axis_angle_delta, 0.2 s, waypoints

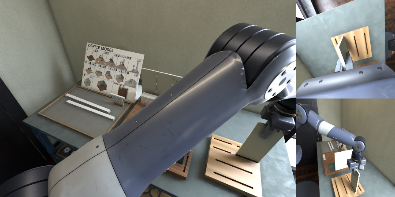R 544 -420 200, 0 0 -100, -100 5 0, 5. Base. Camera 62 -156 660, 71 28 -65, 37 -93 1

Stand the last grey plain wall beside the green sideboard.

position: 0.1 0.0 1.8; rotation: -0.42 -0.90 0.07 0.1; gripper: 0.0
base: 0.0 0.0 0.0
